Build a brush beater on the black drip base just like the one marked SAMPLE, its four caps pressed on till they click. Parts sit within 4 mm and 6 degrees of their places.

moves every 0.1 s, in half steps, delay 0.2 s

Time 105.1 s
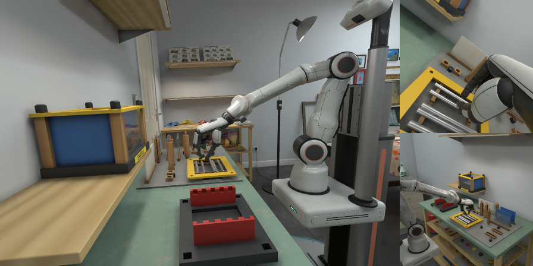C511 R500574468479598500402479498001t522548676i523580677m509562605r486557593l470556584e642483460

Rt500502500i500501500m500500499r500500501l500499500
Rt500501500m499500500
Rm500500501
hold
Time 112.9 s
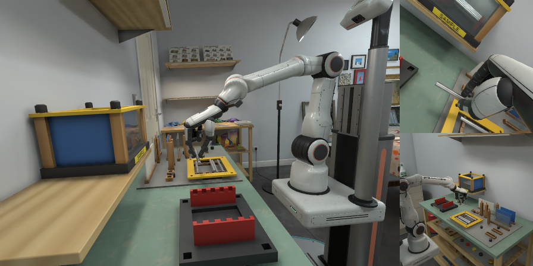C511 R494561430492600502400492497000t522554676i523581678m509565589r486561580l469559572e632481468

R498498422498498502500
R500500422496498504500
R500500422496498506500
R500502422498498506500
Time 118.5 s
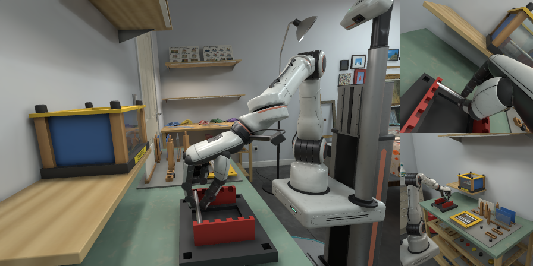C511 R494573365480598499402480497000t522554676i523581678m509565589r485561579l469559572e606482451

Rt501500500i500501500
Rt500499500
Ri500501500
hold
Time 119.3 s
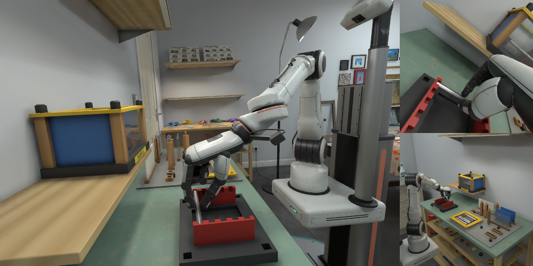C511 R494573364480598499402480497000t521552676i523582678m509565589r485561579l469559572e606482451

R506442530m500497505r500498506l501498505
R508456554500500498500t500498500m500496508r500498505l500498504
R510480577502500496500i500501500m499499509r500498509l501498507
R513494589501500492500l501499505
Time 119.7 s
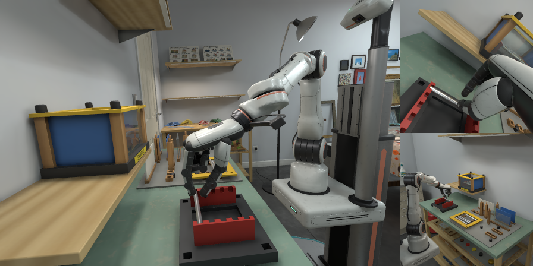C511 R495562369480598499402480497000t521551676i523583678m509562593r486559583l469558575e611480457

R513498591501500488500m500500503r500499507l501500504
R511500591501500486500m500500503r500500503l500500502
R509502590503502484500m500500503r500500503l500500502
R509502590503502482500m500500503l500500502
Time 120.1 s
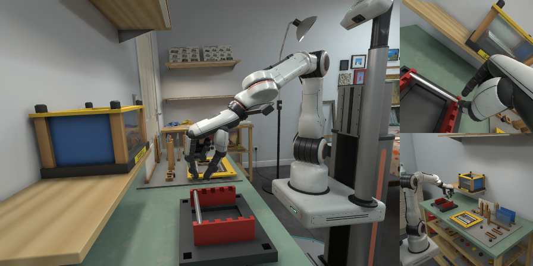C511 R497561385486599500401486496001t521550676i523583678m509561600r486557591l469556581e618479464

R509504588503500480500m500501503l501500502
R509504590503500480500l501499501
R509504590505500482500l501499501
R511504589505500482500
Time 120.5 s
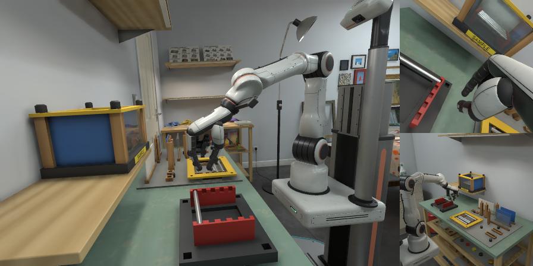C511 R500563407500600500400500497001t521550676i523583678m509562605r486557594l470556584e625480468

R511504587503502480500
R509506590502502478500
R507506590504500478500
R509508590504500478500
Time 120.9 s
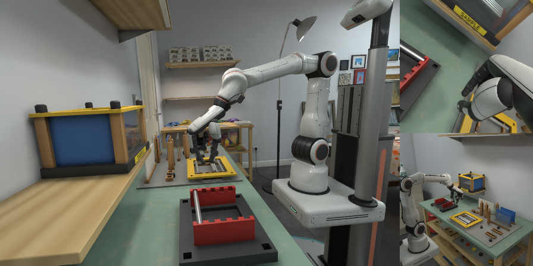C511 R503564426515599501401515497001t521550676i523583678m509562605r486557594l470555585e627480467

R511510589504500476500
R509516588504500474500
R509520588504500474500
R507524588504500476500
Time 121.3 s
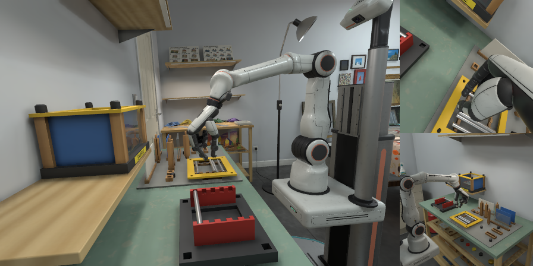C511 R507566445531595502405531497001t521550676i523583678m509562605r486557594l470555585e621480465

R506530584505500480500
R505536568505500486500
R502540548
R500536528502500498500
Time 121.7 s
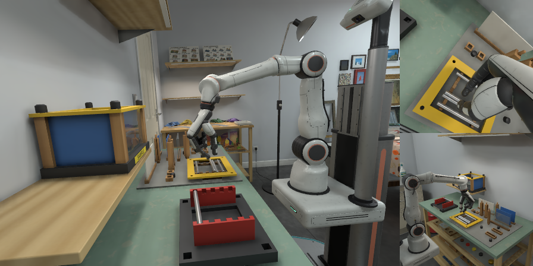C511 R509572463546589503411546498001t521550676i523583678m509562605r486557594l470555585e611480466

R501528514
R500514506
hold
hold
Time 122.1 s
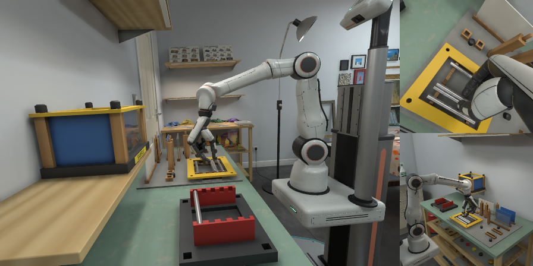C511 R509579469548588503412548498001t521550676i523583678m509562605r486557594l470555585e609480466

R502500500
hold
R502504500
R500508500
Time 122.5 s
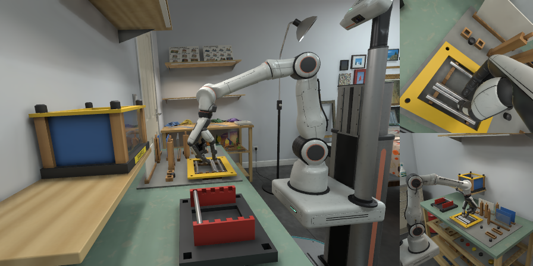C511 R509579469548588504412548498001t521550676i523583678m509562605r486557594l470555585e609480466

R502510500
R502510500
R500510500
R500510500
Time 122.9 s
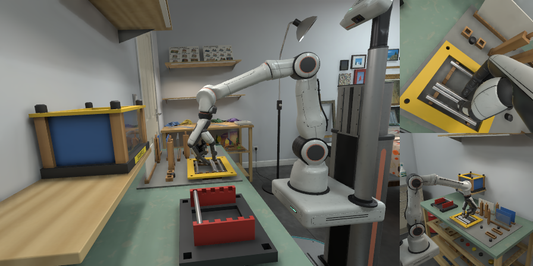C511 R510581469548588504412548498001t521550676i523583678m509562605r486557594l470555585e608480466

R502506500
R502504500
R500504500
R500504502
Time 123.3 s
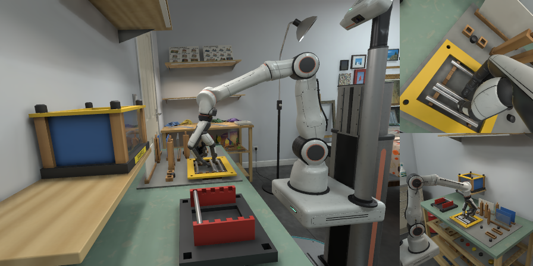C511 R509583469548588504412548498001t521550676i523583678m509562605r486557594l470555585e608480466

R502504502
R502504500
R502502500
R502502500
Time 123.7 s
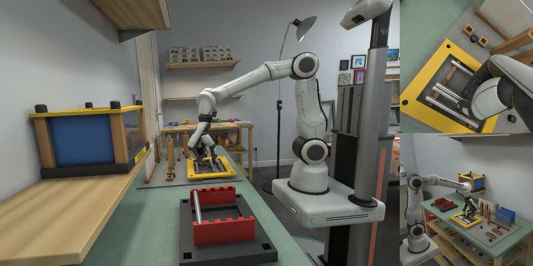C511 R509584469548588504412548498001t521550676i523583678m509562605r486557594l470555585e607480466

hold
hold
hold
hold
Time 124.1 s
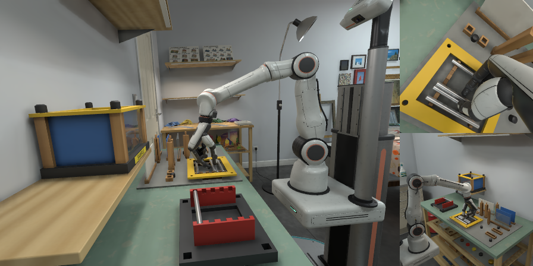C511 R509584469548588504412548498001t521550676i523583678m509562605r486557594l470555585e607480466

Rt500499500
Rt500499501
R502500500
hold
hold
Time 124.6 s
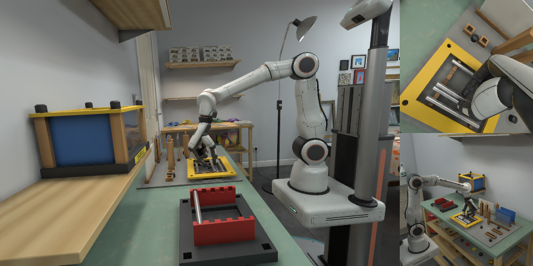C511 R509585469548588504412548498002t521549677i523583678m509562605r486557594l470555585e607480466

Rt500502499i500498500
R500500500i500496500
Ri500495500
Ri500495500
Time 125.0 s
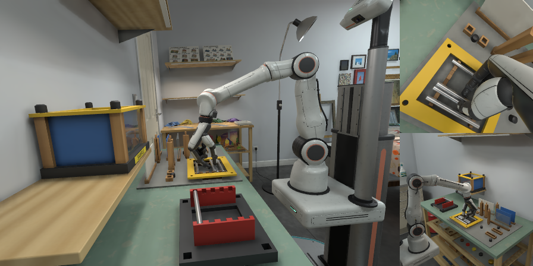C511 R509585469548588504412548498001t521550677i523582678m509562605r486557594l470555585e607480466

R502500500i500498500
Rt501505499i501495498m500500498r500500498l500500499
Rt501509498i501492497m500499495r500500496l500500496
Rt501511497i501491496r500500496l501501496
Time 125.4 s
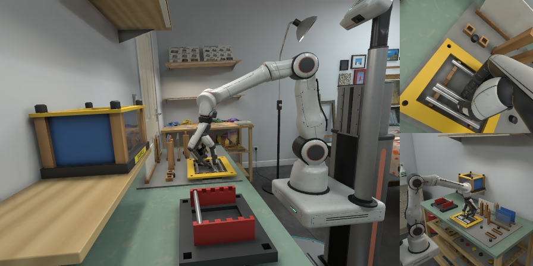C511 R509585469548588504412548498000t521550677i523579678m509562605r486557594l470555584e607480466

Rt501511497m500500495r500500496l501501496
Rm500500495r500500496l501501496
Rr500501496
Rm500500496r500501496l500501497
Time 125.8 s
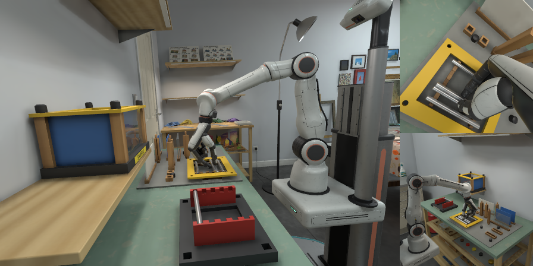C511 R509585469548588504412548498000t521551676i523578677m509562599r486557589l470556580e607480466

R500498500m500500496r500501496l500501497
R500496500
R500494500m500500496r500501496l500501497
R500490500
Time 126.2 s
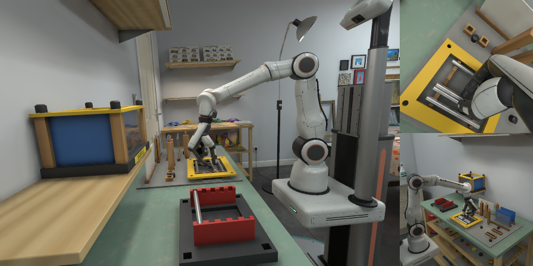C511 R509584468548588504412548498000t521551676i523578677m509562593r486558583l470558575e607480466

R498486500m500501497r499502498l500501498
R498486500
R498486502m500501498r499502499
R500484502
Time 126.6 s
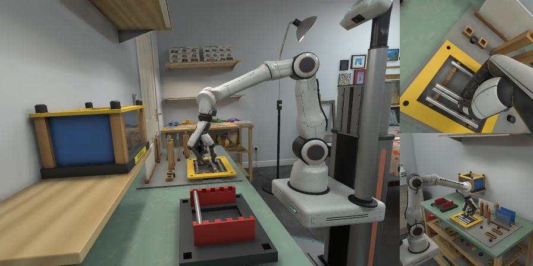C511 R509582468548588504412548498000t521551676i523578678m509563590r486560580l469559572e608480466

hold
R500496500
hold
hold
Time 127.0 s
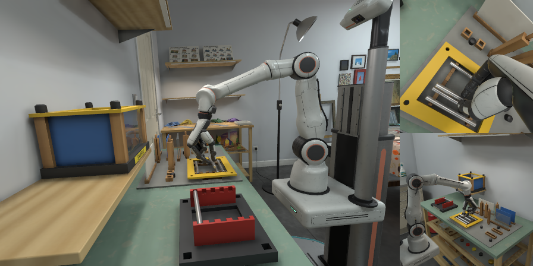C511 R509580469548588504412548498000t521552676i523578678m509564589r485561580l469559572e608480466

R500484498500500502500
R498470494500500504500
R495456486501500508500
R492450475501500512500
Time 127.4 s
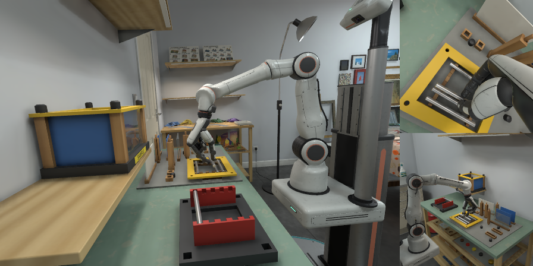C511 R508578468547588504412547498000t521552676i523579678m509564589r485561580l469559572e608480466

R489450457499498518500
R486458441497498520500
R487468431497500520500
R489474427497500520500
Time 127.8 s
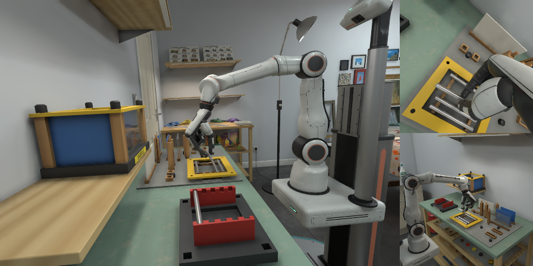C511 R504568459535593504407535497000t521552676i523579678m509564589r485561580l469559572e616480465

R492480424497500520500
R492482422497500520500
R494486422497500518500
R494488422497500518500
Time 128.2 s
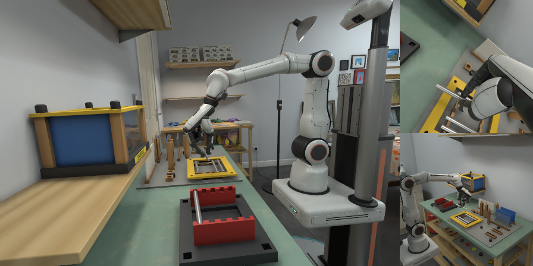C511 R501563442521598504402521497000t521552676i523578678m509564589r485561580l469559572e623480465

R496492422497500520500
R500494422497500520500
R502496424496498522500
R504500421496498522500
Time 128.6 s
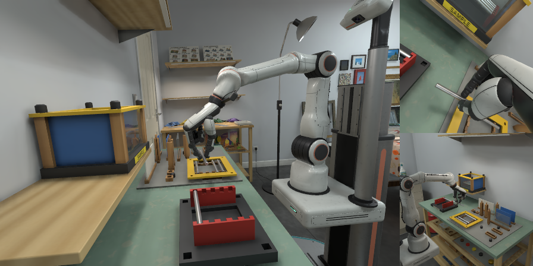C511 R499561425507600503400507497000t521552676i523578677m509564589r485561580l469559572e627480467

R508502423496500522500
R508500423496500524500
R508502421496498526500
R508502421498498524500
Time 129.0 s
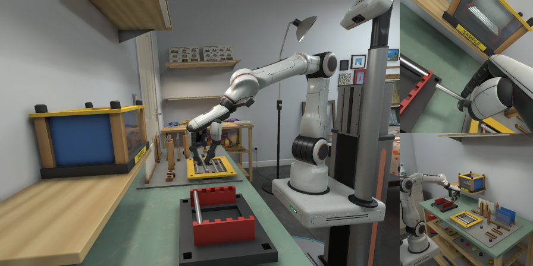C511 R499561407490599502401490497000t521551676i523578677m509564589r485561580l469559572e628480470

R508504421498500522500
R506504421496500522500
R506504419496498520500
R506504421497498518500t502511497i501492498r500501499
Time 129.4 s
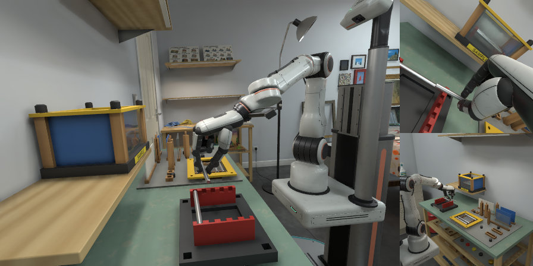C511 R499561390472596501404472496000t521551676i523578677m509564589r485561580l469559572e624480470

R506506421497500514500
R506510425497500508500
R504520440
R503530458
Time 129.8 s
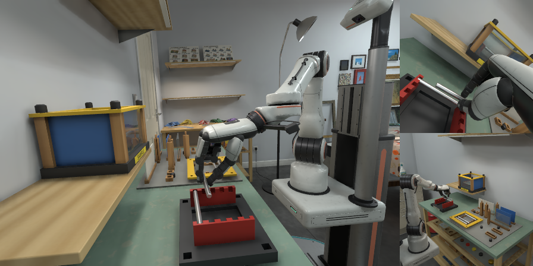C511 R499562372462593499408462497000t521552676i523579678m509564589r486561580l469559572e616480462

R502530474
R503520486
R502508494
hold
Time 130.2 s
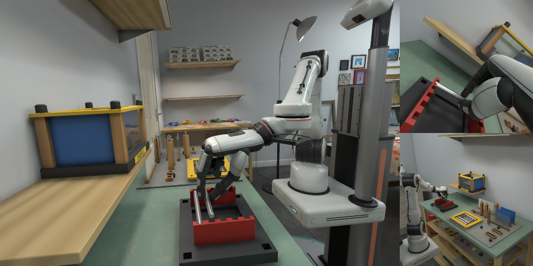C511 R500568365462592499408462497000t521552676i523579678m509564589r486561580l469559572e612480456

R500498502
hold
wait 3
R500498504
hold
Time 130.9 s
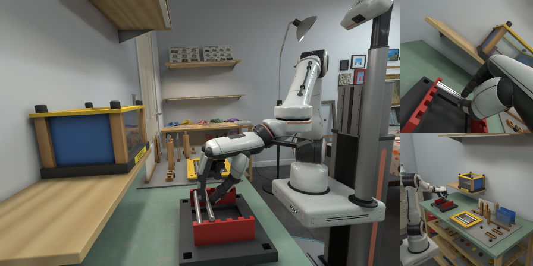C511 R500569364462592499408462496000t521552676i523579678m509564589r486561580l469559572e612480455

R500498502500500502500
R500498502
hold
hold
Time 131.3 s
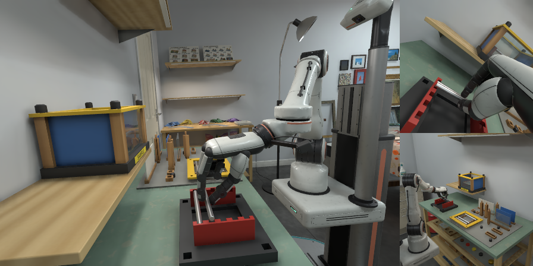C511 R500569365461592499408461496000t521552676i523579678m509564589r486561580l469559572e612480455

R502500502498500500500
R504502504496500498500
R504502504
R502502504498502500500
R502504502
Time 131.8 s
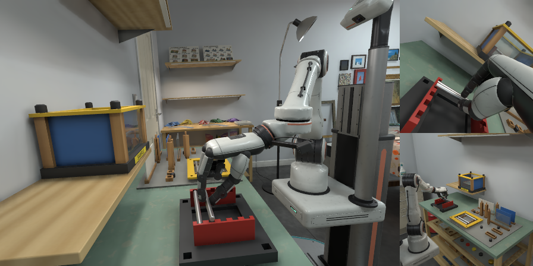C511 R500569365462592497408462497000t521552676i523579678m509564589r486561580l469559572e612480456

R500504502500500500500
R500504502
hold
R502502502
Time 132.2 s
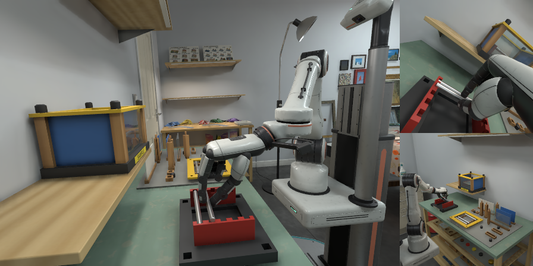C511 R500570365462592497408462498000t521553676i523579678m509564589r486561580l469559572e612480455

R502502502
R500502502
R500502502
hold
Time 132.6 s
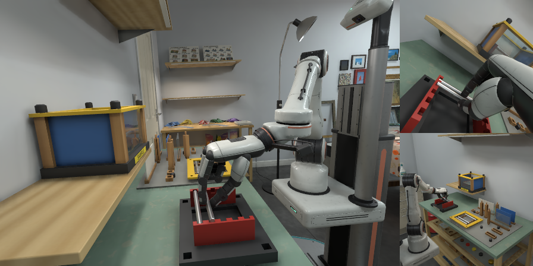C511 R500571365462592497408462498000t521553676i523580678m509564589r486561580l469559572e612480455

hold
hold
Rt501505499i501495499
Rt500499500i500499500
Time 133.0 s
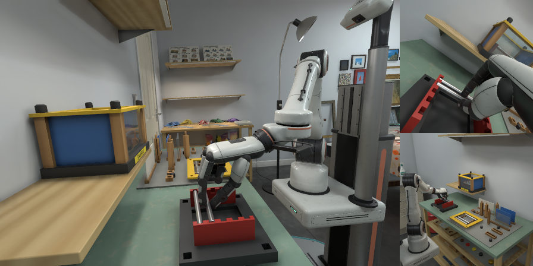C511 R500572365462592497408462498000t521553676i523580678m509564589r486561580l469559572e612480455

Ri500501500
Rt500499500i500502500
Rt500498500
hold
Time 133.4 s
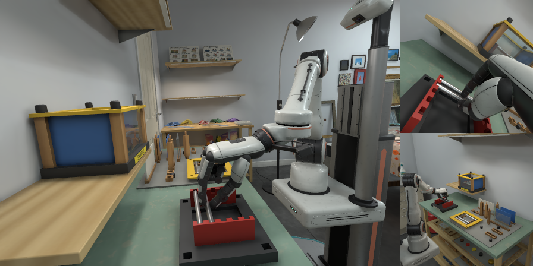C511 R500572365462592497408462498000t521551676i523580679m509564589r486561580l469559572e612480455

Rt500499500i499502500m500500503r500499502l500499502
Rm500496506r500500505l501496504
Rm500498510r500499506l501497507
Rm500500505r500499504l500500505
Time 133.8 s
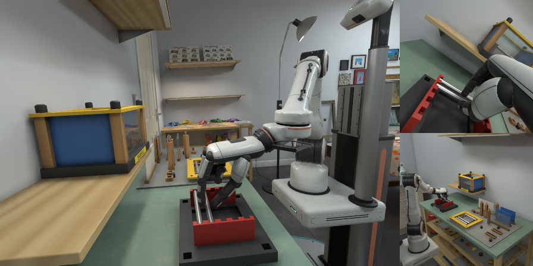C511 R500572365462592497408462498001t521550676i522583679m509562592r486561582l469557574e612480455

Rm500500503r500499503l500501504
Rm499500503r500500503l501500502
Rr500500503l501500502
R504492502m500501503r500499502l501500502
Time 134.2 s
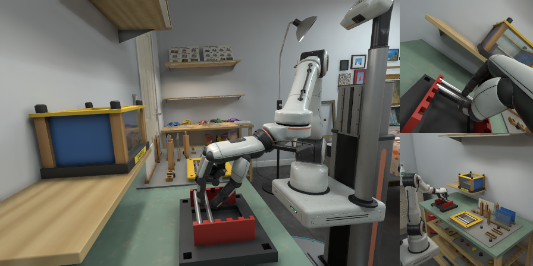C511 R500572365462592497408462498001t521550676i522583679m509561599r486560588l469556580e612480455

R508478503
R513458507m500500503r500499502l500499502
R515442517m500500503r500499502
R515446537500500498500r500499502l500500502
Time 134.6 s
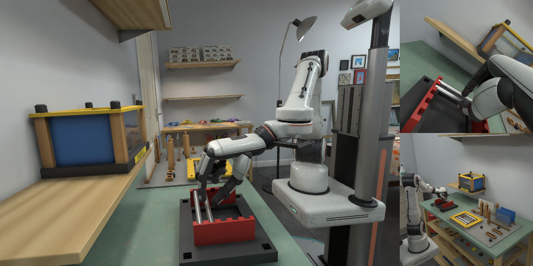C511 R502567365461592497408461498001t521550676i522583679m509562602r486559590l470556582e614480458

R511468565500500496500m500500502r500499502l501500501
R506488586501500492500r500499502
R501496590503500488500
R499498590503500484500
